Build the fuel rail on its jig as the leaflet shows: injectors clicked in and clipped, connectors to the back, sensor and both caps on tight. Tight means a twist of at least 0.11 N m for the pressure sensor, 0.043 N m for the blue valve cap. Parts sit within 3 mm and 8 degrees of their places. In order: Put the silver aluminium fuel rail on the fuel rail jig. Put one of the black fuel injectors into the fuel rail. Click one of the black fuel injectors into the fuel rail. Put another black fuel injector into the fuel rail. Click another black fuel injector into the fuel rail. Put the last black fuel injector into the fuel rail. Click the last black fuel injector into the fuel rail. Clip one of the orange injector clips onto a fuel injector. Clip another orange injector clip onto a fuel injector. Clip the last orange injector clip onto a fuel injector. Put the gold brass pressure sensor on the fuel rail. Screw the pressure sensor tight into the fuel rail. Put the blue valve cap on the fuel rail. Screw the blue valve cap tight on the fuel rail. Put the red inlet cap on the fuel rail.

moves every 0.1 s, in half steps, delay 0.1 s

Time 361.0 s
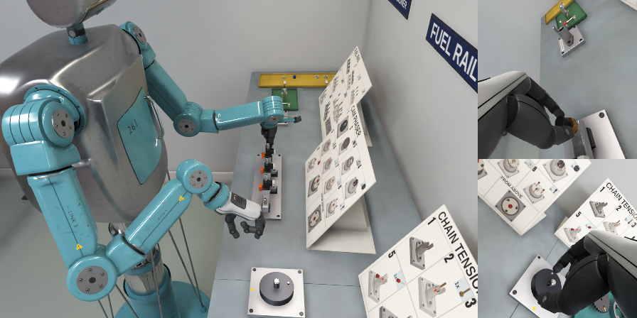C535 R494668408500600500600500491022t515521624i515573625m506543574e417648369 L517687539499600500502500400005t516468624i516438625m506457574e445649520

L498500501500614500500t501484495i502513496e416524593
L498500501499614498500t500485495m500500497
L499500503497614499500m500500497e433490615
L501500502498614501500t499485495m500500497
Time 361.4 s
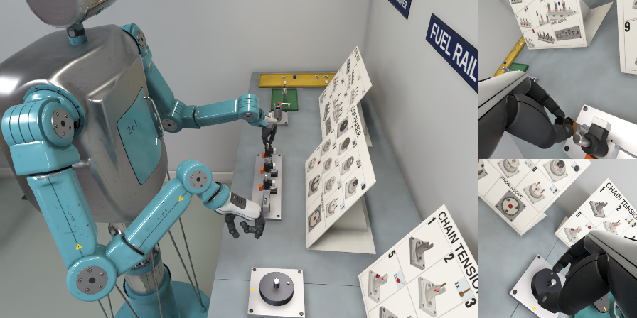C535 R494668408500600500600500491022t515521624i515573625m506543574e417648369 L516687538499600500429500430003t517466624i516440625m506456570e429651541

L501498502498614501500m500500497
L501498502497614499500m500500497
L501500502497614499500
L501500502497610499500m500500497
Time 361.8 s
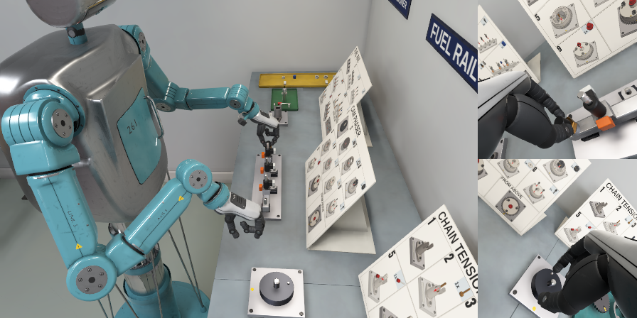C535 R494668408500600500600500491022t515521624i515573625m506543574e417648369 L516687538499600501400499494003t517466624i516440625m506456567e424644558

L501500502498604501500
L503500503498600501500
L503500503496600501500t499486495m500499498e563446527
L504500505496602501500
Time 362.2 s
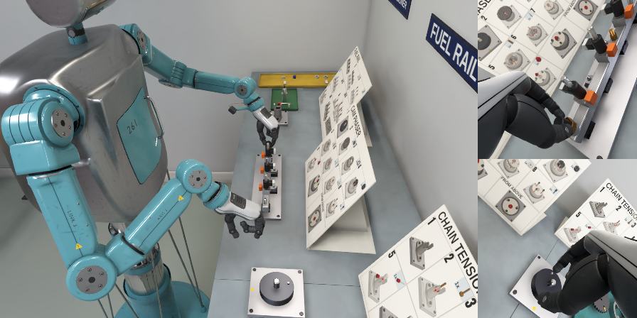C535 R494668408500600500600500491022t515521624i515573625m506543574e417648369 L516687538499600501429498571003t516466624i516440625m506456564e434626575

L503498503497606499500
L504498501497612499500
L504498499498614501500
L504498499498616501500
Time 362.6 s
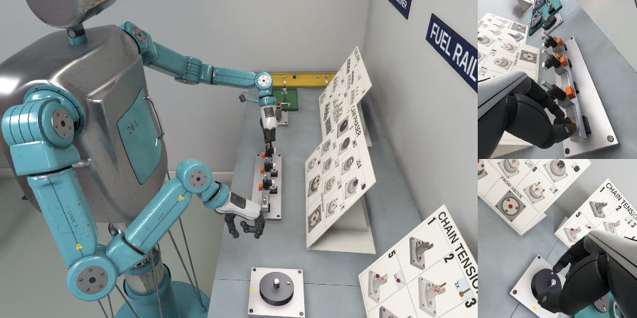C535 R494668408500600500600500491022t515521624i515573625m506543574e417648369 L516687539500600500489500599003t516465624i516439625m506455563e446625570

L503498497500616500500
L502498495500614500500
L502498495501614502500
L502496495501590502500
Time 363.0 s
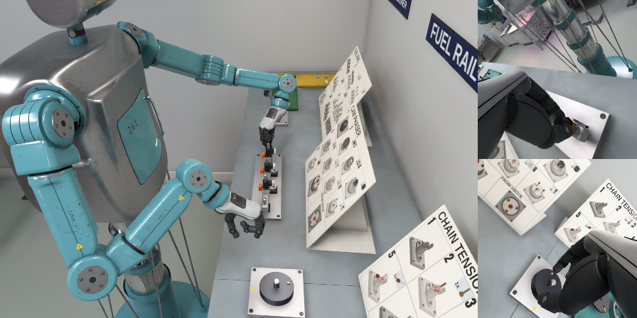C535 R494668408500600500600500491022t515521624i515573625m506543574e417648369 L516687539500600499573500569003t517466624i516440625m506455563e471617549

L502496495501548502500
hold
hold
hold
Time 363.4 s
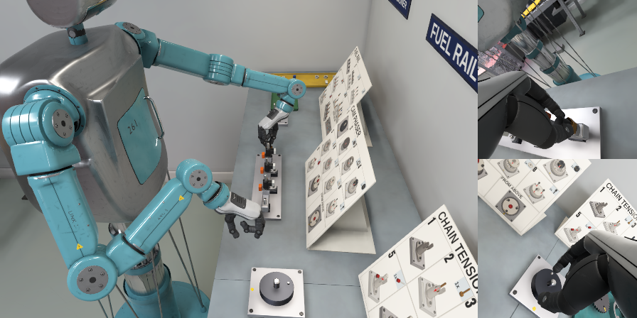C535 R494668408500600500600500491022t515521624i515573625m506543574e417648369 L516687539499600500585501552003t517466624i516440625m506455563e475615542

Lt498489497i501509497
L502498493500492500500t499496499i500503499
L502498493500454500500t500501500i500499500
L502498493500412500500t500501500
L501498497500390500500t499501500i500498500e418536597
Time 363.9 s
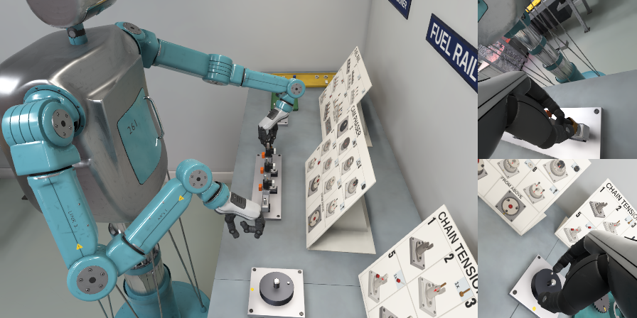C535 R494668408500600500600500491022t515521624i515573625m506543574e417648369 L516687538500600500573500569006t518468624i516439625m506455563e470618550

L500498500500384500500t499501499i500497500
L498498501500384500500
L498498501498384501500i500499500
L501498502497384499500t501500500
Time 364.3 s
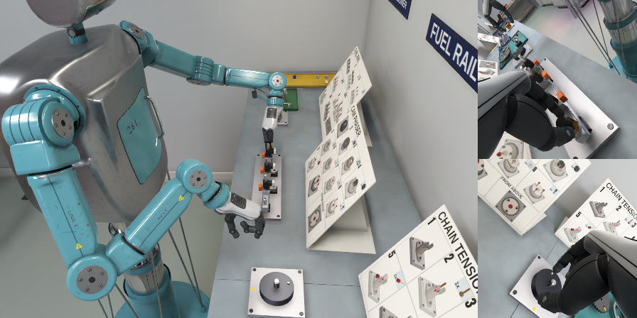C535 R494668408500600500600500491022t515521624i515573625m506543574e417648369 L516687538499600501500499600009t517470624i516436625m506455563e449625568

L501500502499384498500
L500500500499390498500t500502500i500499500m500501504e417506536
L501498496497394499500t498502500i499498500m500502507e425538499
L501498497499396498500m500502507e434560470
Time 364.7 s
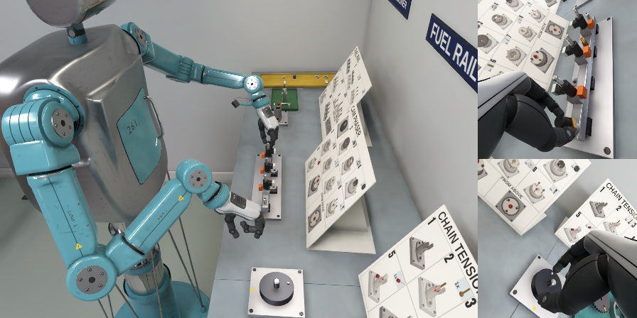C535 R494668408500600500600500491022t515521624i515573625m506543574e417648369 L516687538499600501428498570010t517471624i516436625m506456565e432628574

L503500501501396497500m500500504
L503500503501392497500t499501501m500500502
L503500503502388499500m500500502
L501500504502384499500m500500502
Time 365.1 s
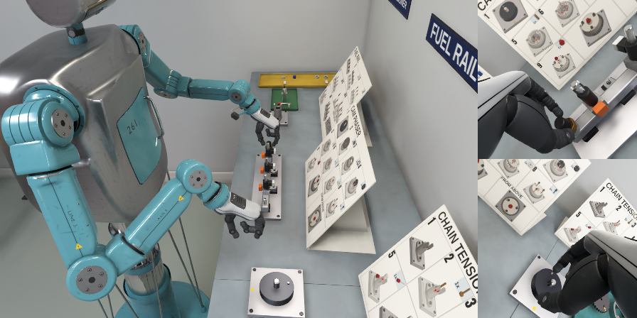C535 R494668408500600500600500491022t515521624i515573625m506543574e417648369 L516687538499600499401499512012t515472624i515434625m507457570e425638566

L501500502502384499500m500500502
L501500502503384501500m500500502
L502500499503384503500
L501500497503384503500m500499502e575504406
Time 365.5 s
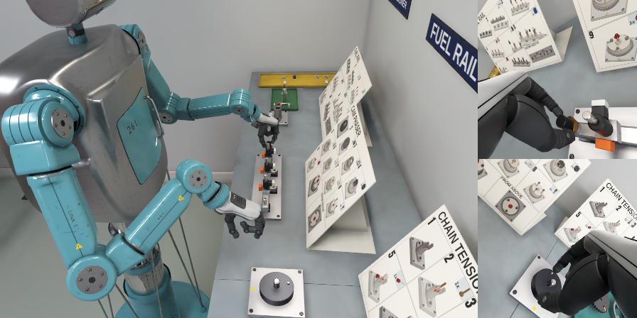C535 R494668408500600500600500491022t515521624i515573625m506543574e417648369 L516687539500600498431499428012t515473625i515434625m507458572e431651537

L501500496503386501500
L500500500503386501500e588474424
L499500498501386504500
L501498496503414503500
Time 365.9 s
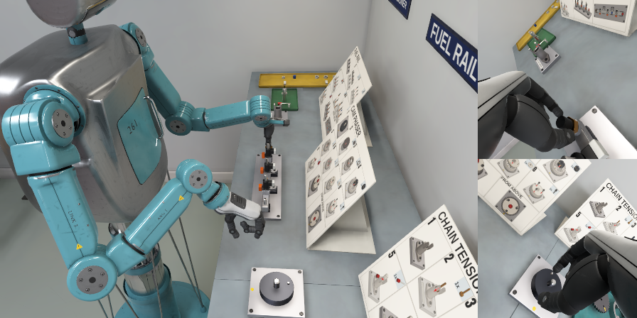C535 R494668408500600500600500491022t515521624i515573625m506543574e417648369 L516687539501600499506499400012t515473625i515434625m507457574e448647522

L500500494503458503500
hold
hold
hold
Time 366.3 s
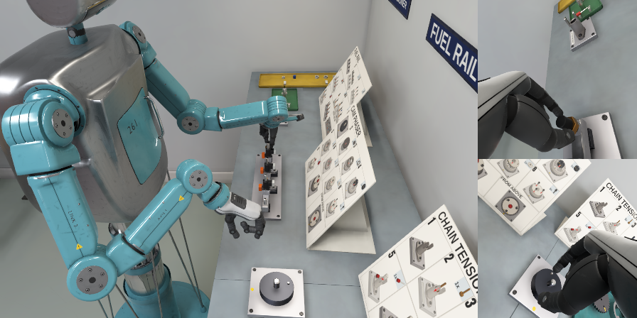C535 R494668408500600500600500491022t515521624i515573625m506543574e417648369 L516687539500600500534500406012t515473625i515434625m507457574e452644518

hold
hold
hold
L501500497
hold
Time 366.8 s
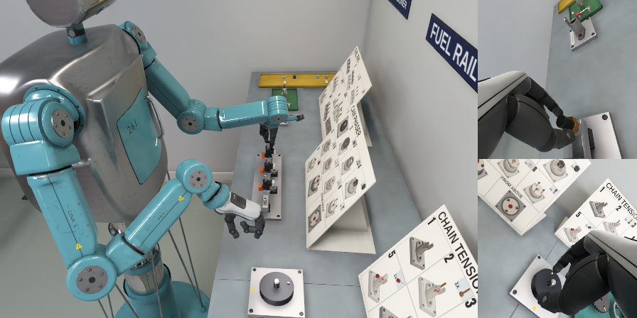C535 R494668408500600500600500491022t515521624i515573625m506543574e417648369 L516687538499600500534501406012t515473625i515434625m507457574e453644518

hold
hold
Lt500495500i500502501
Lt500494500i500503501
L500502500500502500500t500494499i500504500
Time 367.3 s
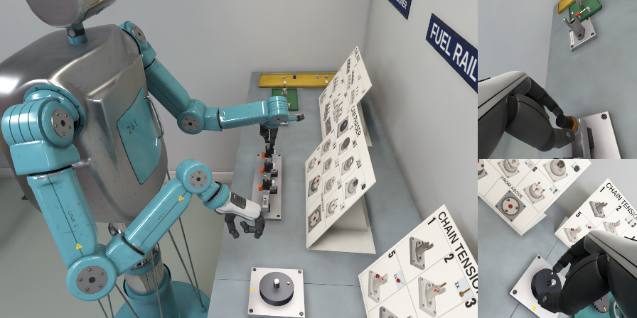C535 R494668408500600500600500491022t515521624i515573625m506543574e417648369 L517687538499600500534501406009t515470625i515435626m507457574e453644518

Lt500494500i501507500
Lt500495500i500502500
L500500500498510501500t500498499i500504499
L501500502498546501500t501493497i502510497m500500498
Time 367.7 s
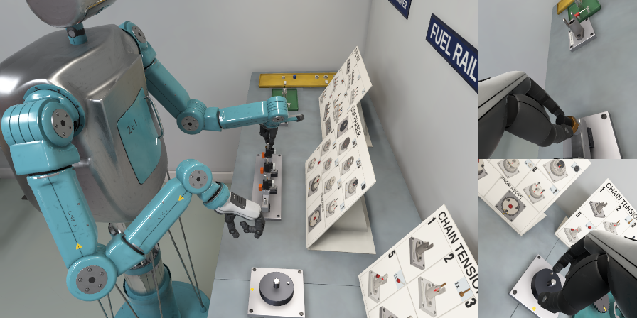C535 R494668408500600500600500491022t515521624i515573625m506543574e417648369 L517687538499600500531500405004t515466625i515437626m507457574e452645518

L501500502499586498500t501487495i503516494m500500497
L498500501499608498500t501485495i503517494e416534579
L500500500499614498500t501484495m500500497
L502500499500614500500m500500497
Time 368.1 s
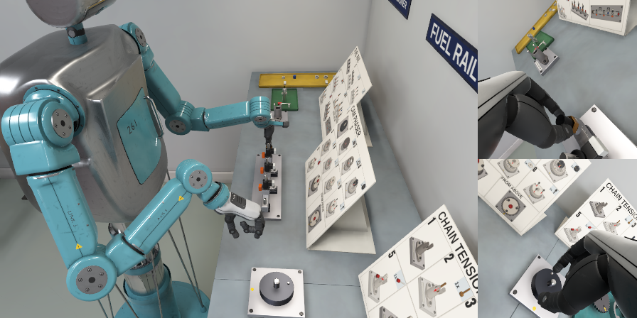C535 R494668408500600500600500491022t515521624i515573625m506543574e417648369 L516687538500600500472500404003t516466624i516439625m507457571e441650527

L499498498500614500500m500500497
L499498498498614501500m500500497e447470614
L499500498497614499500
L501500497497614499500m500500497
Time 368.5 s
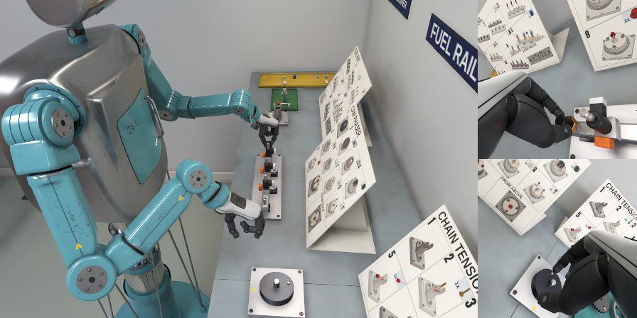C535 R494668408500600500600500491022t515521624i515573625m506543574e417648369 L516687538499600501406500465003t515466624i515439625m507456568e425646555

L501500496498612501500
L501500496496606501500t503485495m500500497
L499500496496602501500
L499500496496598501500
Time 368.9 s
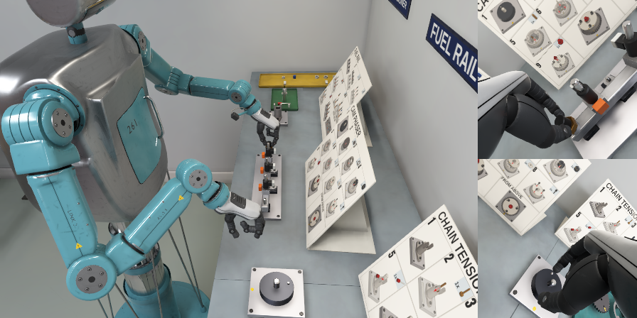C535 R494668408500600500600500491022t515521624i515573625m506543574e417648369 L516687539499600501405499532003t514466624i515439625m507456565e426634570

L499500498496594501500m500499498
L501500497498596501500
L501500496498606501500
L501498496498612501500
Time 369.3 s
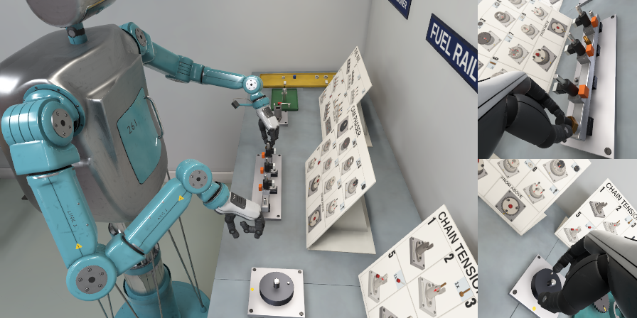C535 R494668408500600500600500491022t515521624i515573625m506543574e417648369 L517687539499600501456499590004t515466624i516439625m507455563e441625573

L499498496498614501500
L498500494498616501500
L498500494498616501500
L499500496501616502500
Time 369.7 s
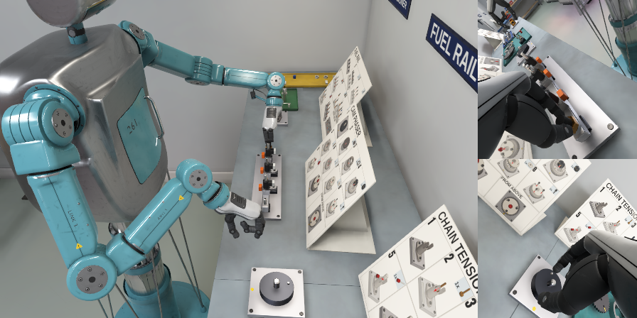C535 R494668408500600500600500491022t515521624i515573625m506543574e417648369 L517687539500600499536500593004t516466624i516439625m507455563e461621559

L499500496501614502500
L499498496501598502500
L499498498503556501500
L499498498503520501500
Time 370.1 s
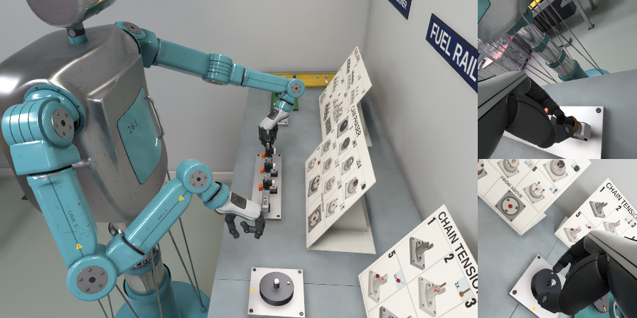C535 R494668408500600500600500491022t515521624i515573625m506543574e417648369 L517687538500600499583501555004t517466624i516439625m507455563e474615544

hold
hold
hold
hold
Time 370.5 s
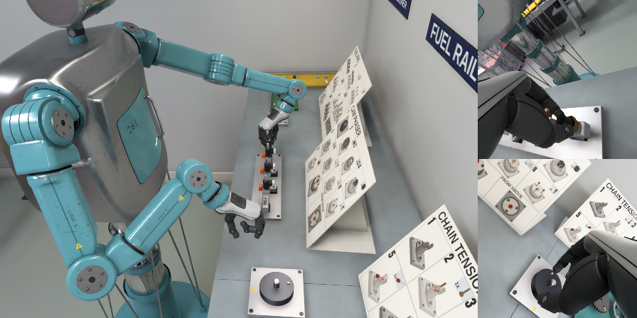C535 R494668408500600500600500491022t515521624i515573625m506543574e417648369 L517687538499600500585501552004t517466624i516439625m507455563e476614541

hold
L497498499
Lt499484494
L499498498
hold
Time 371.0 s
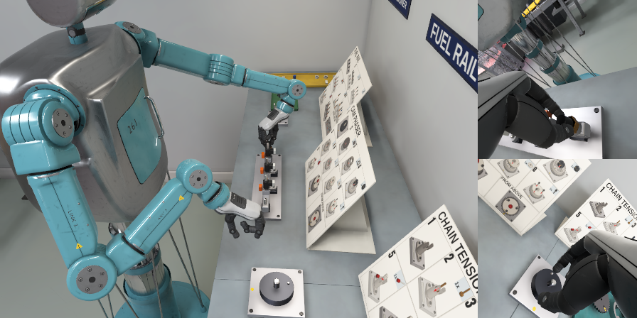C535 R494668408500600500600500491022t515521624i515573625m506543574e417648369 L516687538499600500585501552004t517467624i516439625m507455563e475615542

hold
L497498499t499490497i501509497
L497498499500492500500t500498500i500502500
L497498499500454500500t500501500i500499500
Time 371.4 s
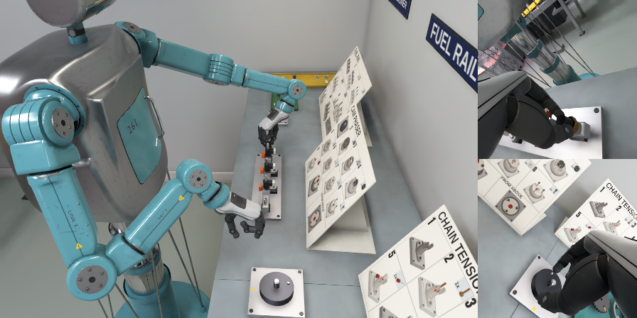C535 R494668408500600500600500491022t515521624i515573625m506543574e417648369 L516687538499600500584501554005t516468624i515439625m507455563e475615543

L497498499500412500500t500501500i500498500e442530587
L498500501500390500500t500501500i500497500
L497500503500386500500t501501499i500497500
L499500503500384500500t501502499i500497500
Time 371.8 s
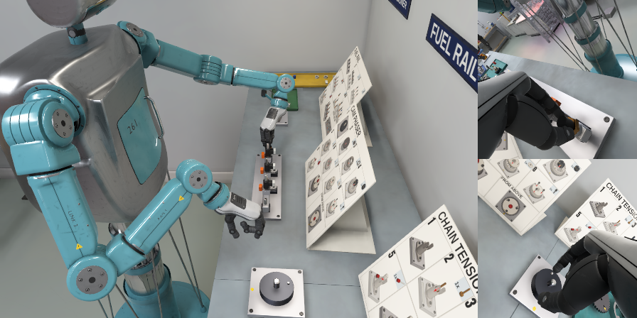C535 R494668408500600500600500491022t515521624i515573625m506543574e417648369 L516687538500600501530499595010t516471625i516437625m507455563e460622561

L500498500500384500500
L500498500497384499500t500502500m500501503e400502572
L499500503499386498500t499501500i500499500m500501506
L498502501499390498500m499500507e418504538
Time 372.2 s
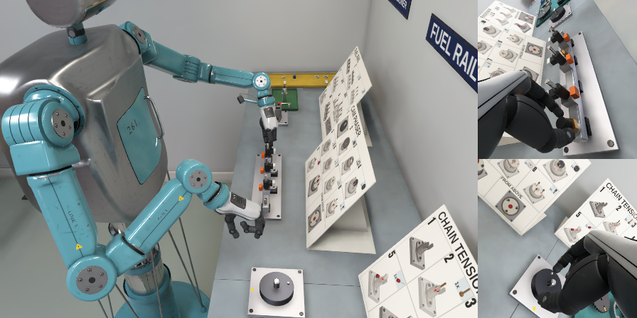C535 R494668408500600500600500491022t515521624i515573625m506543574e417648369 L516687538499600501460498591012t516472624i516435625m507456564e444624572

L500500494497394499500m500500503e423542498
L501500496499394498500m499500505e428570464
L501500502501392497500m500500505
L501500504501388497500e458580424
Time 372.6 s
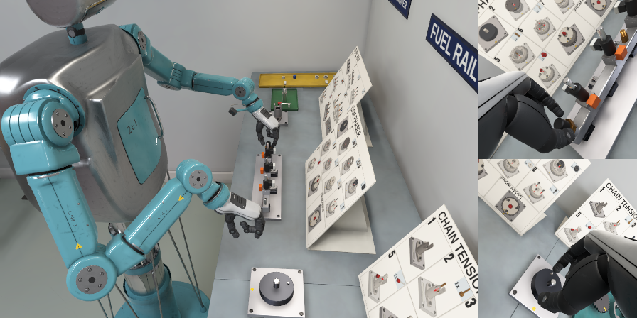C535 R494668408500600500600500491022t515521624i515573625m506543574e417648369 L516687538498600500408498538012t516472624i516434625m506457570e429631573

L503498503501386497500
L501500504504384499500m500500501
L501500502504384501500
L500500500503384501500
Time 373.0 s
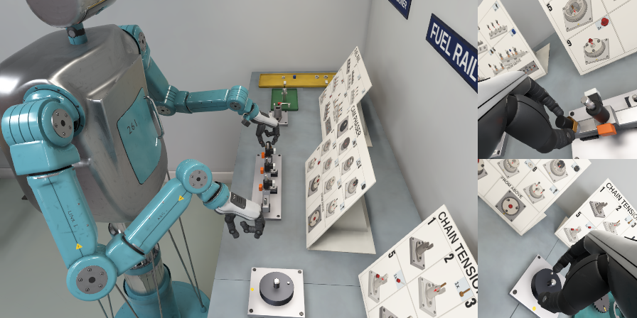C535 R494668408500600500600500491022t515521624i515573625m506543574e417648369 L516687538499600499413499450012t516472624i516434625m506456574e425649548

L501500497503384501500e559522390
L501500497504384501500e573502406
L502500499504386501500
L500500500503386501500
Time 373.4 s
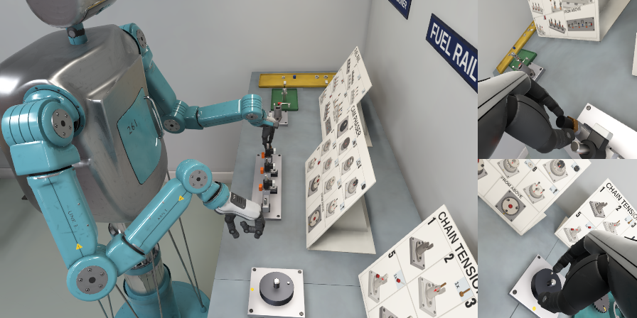C535 R494668408500600500600500491022t515521624i515573625m506543574e417648369 L516687539500600499478499403012t516472624i516434625m506456574e439651528

L499500496503388501500
L500498494503418503500
L501498496
L500500500501492502500
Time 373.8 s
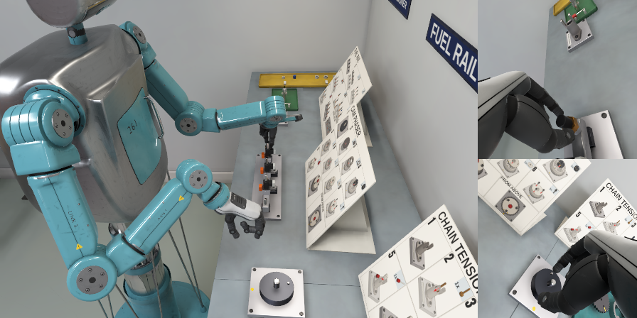C535 R494668408500600500600500491022t515521624i515573625m506543574e417648369 L516687538500600500533500406012t516472624i516434625m506456574e452645517

L498500501
hold
Lt499498500i499503500
Lt500496500i500504500
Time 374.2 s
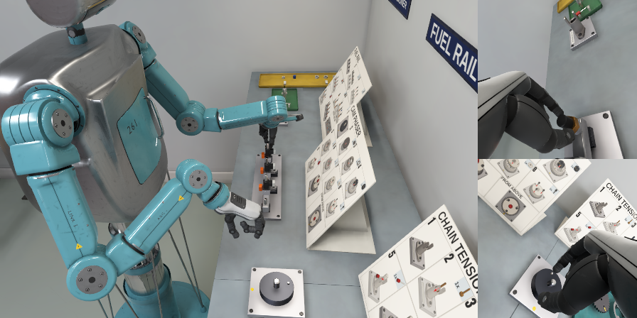C535 R494668408500600500600500491022t515521624i515573625m506543574e417648369 L516687538499600500534500406012t516472624i515434625m506456574e452645517

Li500505500
Lt500497500i501505500
L501502502500502500500t500497501i500501500
hold
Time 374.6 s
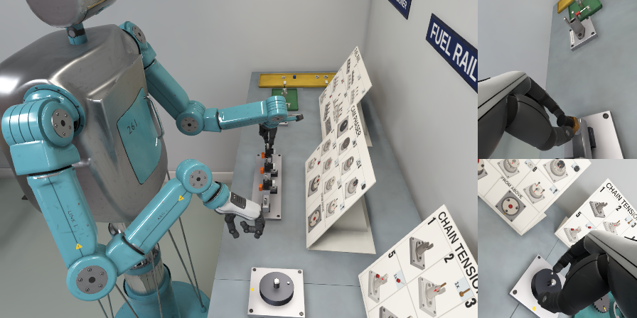C535 R494668408500600500600500491022t515521624i515573625m506543574e417648369 L516687538499600500533500406006t515468624i516438626m506456574e452645517

L502500499500516500500t500501500i500503499
L500500500500554500500t500495498i501509498m500500499e457524534
L500500500499592498500t501489496i502515496m500500497
L498500501499610498500t501485495i503517494
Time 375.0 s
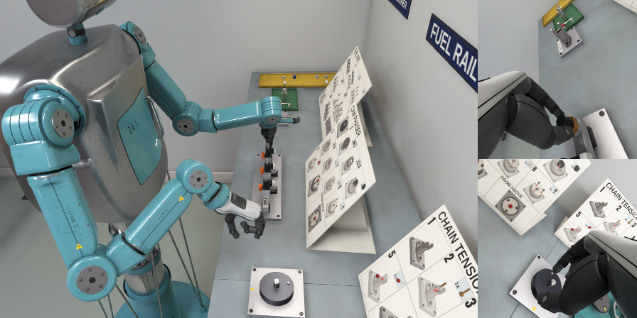C535 R494668408500600500600500491022t515521624i515573625m506543574e417648369 L516687538500600500498500400005t516468624i515439626m506456573e444649523

L499500498498614501500m500500497
L499500498498614501500i503517494m500500497e428502602
L501500497498614501500m500500497
L499500498497614499500m500500497
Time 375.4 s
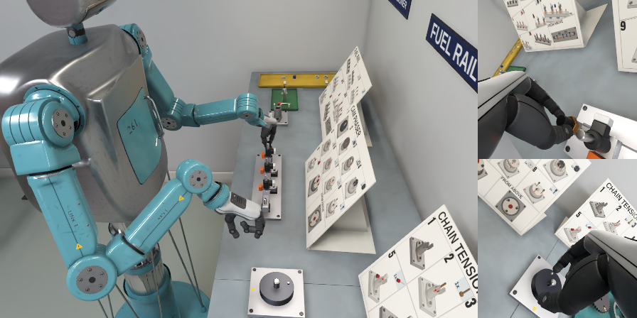C535 R494668408500600500600500491022t515521624i515573625m506543574e417648369 L516687539499600500433500426004t516467624i516439625m507456570e432651537

L499500496497614499500m500500497
L499500496497614499500
L499500496498612501500m500500497
L499500496496608501500
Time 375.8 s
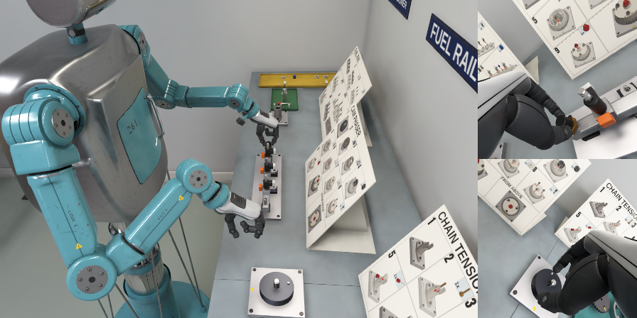C535 R494668408500600500600500491022t515521624i515573625m506543574e417648369 L516687538500600501400499509004t514467624i515439626m507456566e424638566

L499500496496604501500t503486496m500500497
L499500498496600501500
L497500499498598501500
L497500499498602501500
